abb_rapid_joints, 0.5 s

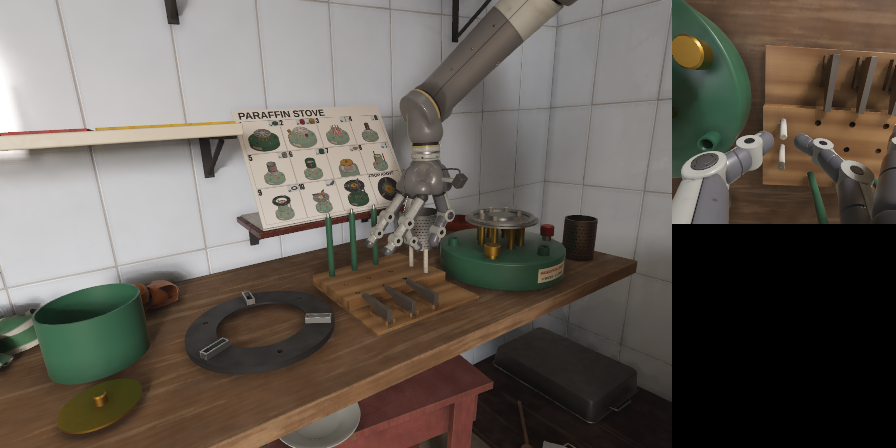R joints -2 49 25 82 -40 64 -96, 668 195 103, -1 0 -100, -35 94 0, 23, tips 0 -24 176, 30 123 158, 0 22 178, -30 125 157. Torso joints 804. Base. Camera -77 487 355, 96 -12 -25, -14 -99 -6
MoveAbsJ [-1.7,48.6,24.7,82.0,-39.6,63.9,-95.8], vmax, fine, tool0;
g_MoveTo 23.3;
Set_thumb [0.0,-24.4,175.6];
Set_index [30.3,123.3,158.3];
Set_middle [0.0,22.2,178.3];
Set_ring [-30.3,124.6,157.0];
Set_torso [804.2];
Set_base [0.0,0.0,0.0];

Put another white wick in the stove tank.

MoveAbsJ [-1.7,49.6,24.4,82.2,-39.6,62.4,-95.2], vmax, fine, tool0;
g_MoveTo 23.4;
Set_thumb [0.0,-24.8,175.5];
Set_index [30.3,124.9,156.8];
Set_middle [0.0,21.8,178.3];
Set_ring [-30.3,125.0,157.3];
